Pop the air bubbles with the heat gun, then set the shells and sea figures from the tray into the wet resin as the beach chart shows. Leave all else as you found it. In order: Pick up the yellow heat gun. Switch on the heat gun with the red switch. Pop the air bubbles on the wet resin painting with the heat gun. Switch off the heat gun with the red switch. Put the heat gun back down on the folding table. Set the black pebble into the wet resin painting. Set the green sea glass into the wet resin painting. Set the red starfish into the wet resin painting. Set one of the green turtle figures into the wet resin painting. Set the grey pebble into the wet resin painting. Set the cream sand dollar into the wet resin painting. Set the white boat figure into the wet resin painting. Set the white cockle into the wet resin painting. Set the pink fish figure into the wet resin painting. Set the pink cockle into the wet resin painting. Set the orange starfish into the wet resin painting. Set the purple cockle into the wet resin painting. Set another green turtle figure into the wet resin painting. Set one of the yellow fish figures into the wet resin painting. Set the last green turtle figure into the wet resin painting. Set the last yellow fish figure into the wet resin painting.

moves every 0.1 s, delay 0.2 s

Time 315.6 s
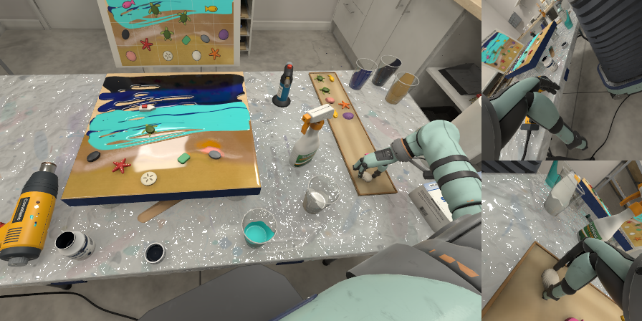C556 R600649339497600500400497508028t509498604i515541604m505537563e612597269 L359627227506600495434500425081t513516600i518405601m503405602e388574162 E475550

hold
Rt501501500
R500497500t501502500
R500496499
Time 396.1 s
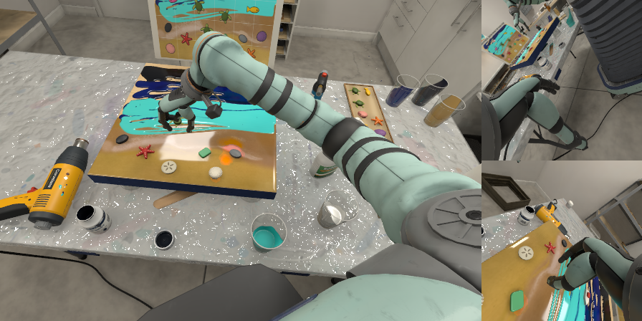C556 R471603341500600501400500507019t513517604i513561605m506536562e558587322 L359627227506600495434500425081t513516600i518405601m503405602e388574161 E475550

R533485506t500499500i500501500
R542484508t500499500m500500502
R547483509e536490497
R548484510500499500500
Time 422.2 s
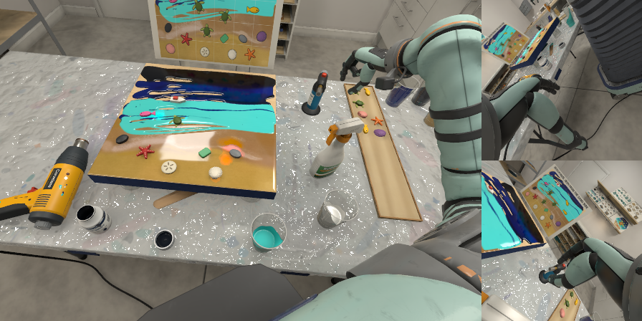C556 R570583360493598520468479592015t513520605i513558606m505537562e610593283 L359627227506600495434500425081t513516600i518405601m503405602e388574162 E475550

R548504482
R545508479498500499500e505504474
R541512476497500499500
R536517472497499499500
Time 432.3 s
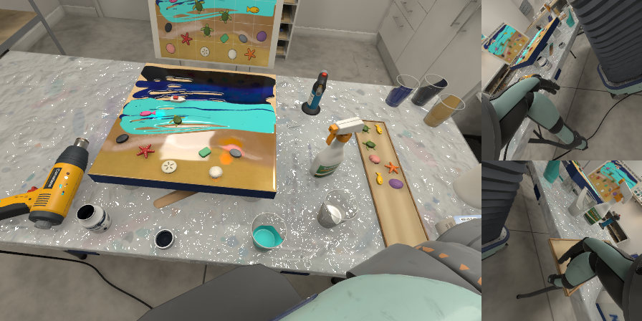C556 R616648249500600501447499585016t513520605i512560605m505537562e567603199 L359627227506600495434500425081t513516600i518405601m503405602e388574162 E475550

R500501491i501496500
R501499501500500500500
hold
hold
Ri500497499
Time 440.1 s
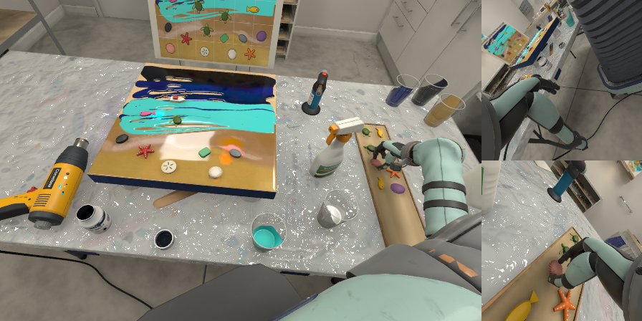C556 R616648350500600500495500600015t513520605i512560605m505537560e599612258 L359627227506600495434500425081t513516600i518405601m503405602e388574162 E475550

R501497503487500499500
R501498503486500499500
R501498503487500500500
R501498502490500500500
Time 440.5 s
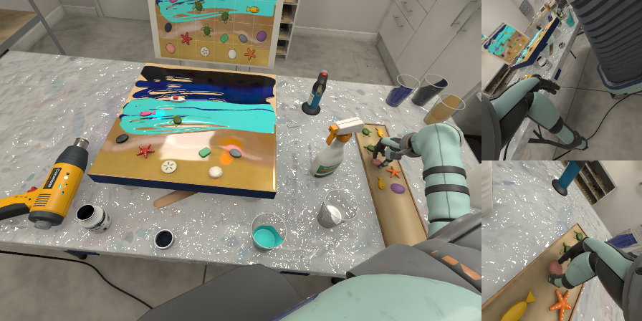C556 R617647351501598480495520598015t513520605i512560605m505537559e603607267 L359627227506600495434500425081t513516600i518405601m503405602e388574162 E475550

R500499502493500499500
hold
hold
R500499498
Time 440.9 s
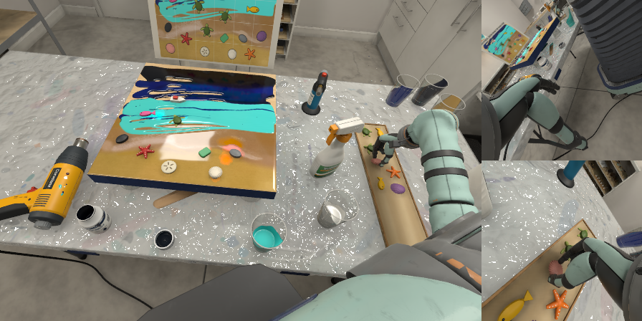C556 R617646351502595469496531595016t513520605i512559605m505537559e605604272 L359627227506600495434500425081t513516600i518405601m503405602e388574162 E475550

R500499497500501501500
R500499494500502501500
R500498491500503500500
R499498489500503500500
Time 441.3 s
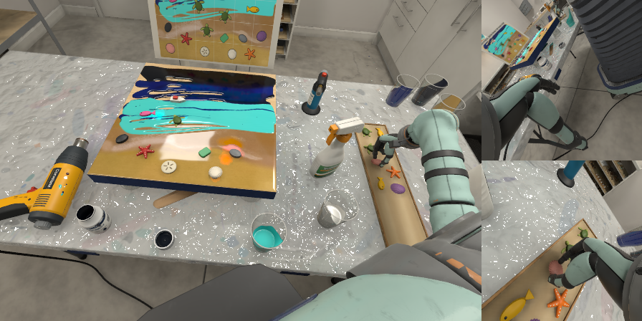C556 R616646350501595469497531595015t513520605i512560605m505537559e605605271 L359627227506600495434500425081t513516600i518405601m503405602e388574162 E475550

R499499489500503500500
R499500489500503500500
R499500488500503500500
R499500488500503501500
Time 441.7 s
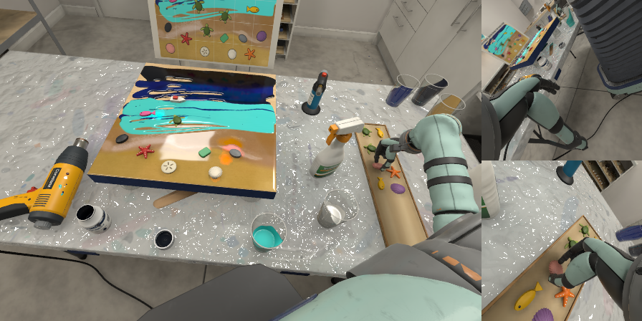C556 R616646346500595470502530595014t513521605i512559605m505537559e605606266 L359627227506600495434500425081t513516600i518405601m503405602e388574162 E475550

R499500489500503501500
R499500489499503500500e497504491
R500499490499503500500
R500500491501503500500
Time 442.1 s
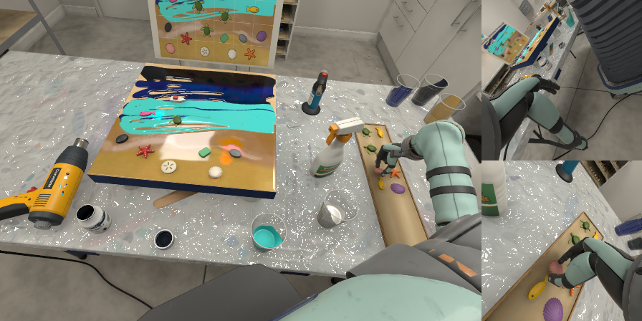C556 R615646341498595470506530595014t513521605i512559605m505537559e605606262 L359627227506600495434500425081t513516600i518405601m503405602e388574162 E475550

R500500493502502500500
R501500495503501500500
R501501497503500500500
hold
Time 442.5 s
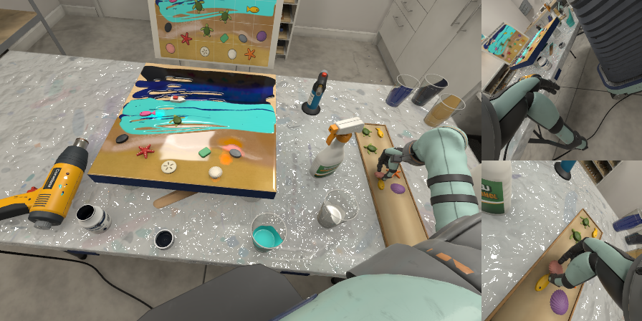C556 R615646338498596473509527596014t513521605i512559605m505537559e604608257 L359627227506600495434500425081t513516600i518405601m503405602e388574162 E475550

hold
R499501500
R498501500
hold
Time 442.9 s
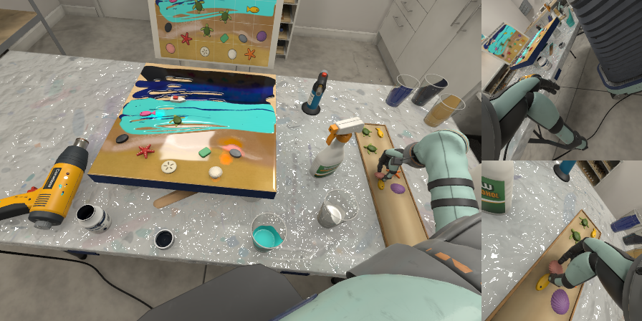C556 R615646338498597474509526596014t513521605i512559605m505537559e603608256 L359627227506600495434500425081t513516600i518405601m503405602e388574162 E475550

hold
hold
R501499500500500500500
hold
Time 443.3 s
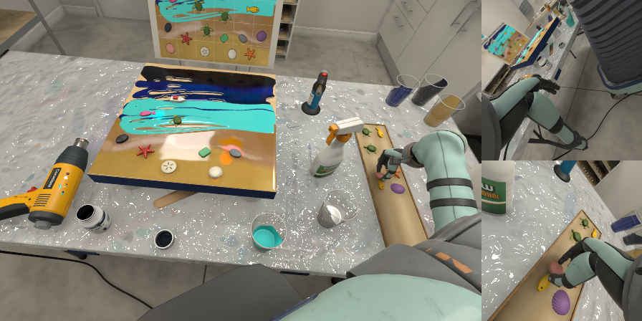C556 R614646338498597474509526596014t513521605i512559605m505537559e603609256 L359627227506600495434500425081t513516600i518405601m503405602e388574162 E475550

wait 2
Rt500502500i500498500
Rt500501500i500499500
Rt500499500i500501500
Rt500498500i500502500
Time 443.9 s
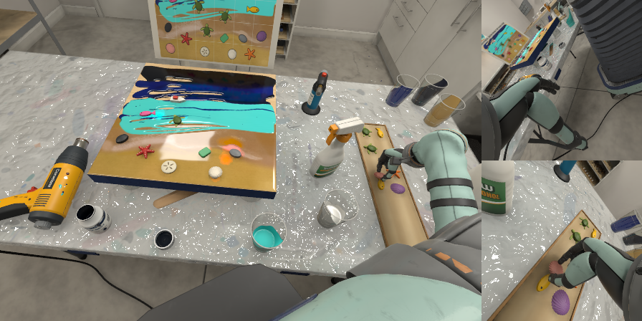C556 R614646338498597474509526596014t513521605i512558605m505536559e603609256 L359627227506600495434500425081t513516600i518405601m503405602e388574162 E475550

Rt500498500i500503500
Rt500497500i500503500
Rt500496500i500503500
Rm500500502
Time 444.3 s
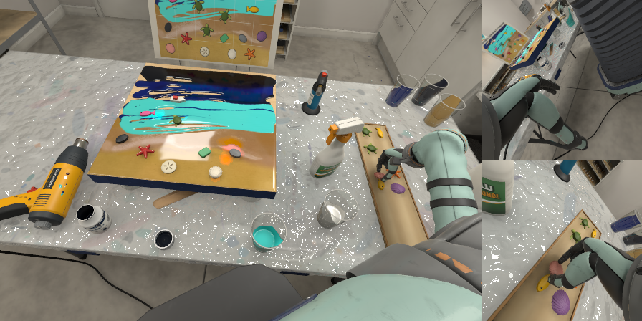C556 R614646338498597474509526596017t512519605i512560605m505536559e603609256 L359627227506600495434500425081t513516600i518405601m503405602e388574162 E475550

Rm500500503
hold
hold
Rm500500501
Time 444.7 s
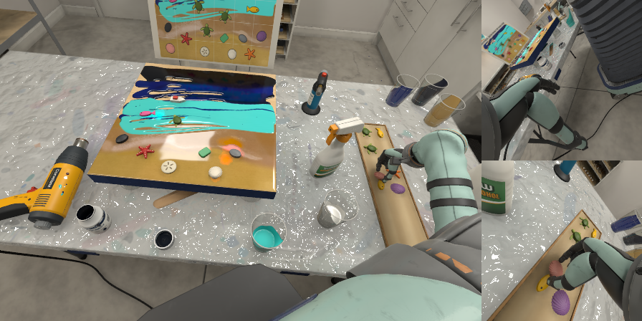C556 R614646338498597474509526596021t512516605i512563605m505536560e603609256 L359627227506600495434500425081t513516600i518405601m503405602e388574162 E475550

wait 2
R499498499501498500500t500499500i500501500
R499496499502496500500t500497500i500503500
R499492499503493500500
R500490499504489501500
